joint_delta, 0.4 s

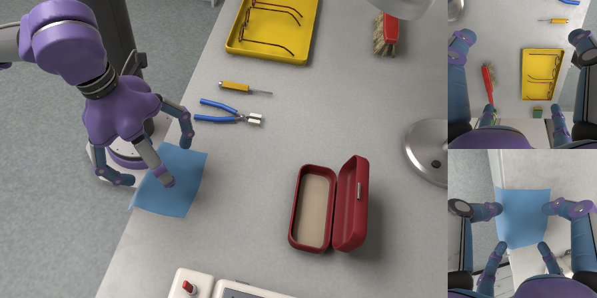R joints 20 38 96 84 -118 72, 628 -455 43, 32 10 -94, 86 -46 24, 100, tips 0 -60 179, 59 0 179, 0 60 179, -60 0 179. L joints 91 -23 19 125 143 -147, 736 -40 297, 0 0 -100, -42 -91 0, 195, tips 0 110 179, 110 0 179, 0 -110 179, -110 0 179. Camera 952 -718 622, -33 49 -81, 83 55 0

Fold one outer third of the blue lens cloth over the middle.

R549456464473471495499t500500500i500499500m500500500r500500500 L500500501499501499500
